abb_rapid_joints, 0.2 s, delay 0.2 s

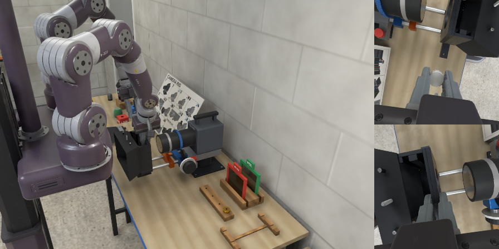R joints -37 -4 75 82 48 20 -97, 310 70 210, 2 34 -94, 100 -1 2, 12. L joints 25 1 52 104 34 35 -144, 322 234 243, 1 -34 -94, -100 -3 0, 23. Torso joints 844. Base. Camera -12 -923 823, 40 79 -47, 89 -45 1
T_ROB_R: MoveAbsJ [-36.8,-4.1,74.8,82.0,47.6,20.3,-97.0], vmax, fine, tool0;
T_ROB_R: g_MoveTo 11.7;
T_ROB_L: MoveAbsJ [25.1,1.5,52.4,104.4,33.7,34.7,-143.8], vmax, fine, tool0;
T_ROB_L: g_MoveTo 23.4;
Set_torso [844.2];
Set_base [0.0,0.0,0.0];

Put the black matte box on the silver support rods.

T_ROB_R: MoveAbsJ [-35.9,-3.3,74.4,81.2,47.2,21.1,-97.2], vmax, fine, tool0;
T_ROB_R: g_MoveTo 0.0;
T_ROB_L: g_MoveTo 15.4;
Set_base [0.0,0.1,0.0];
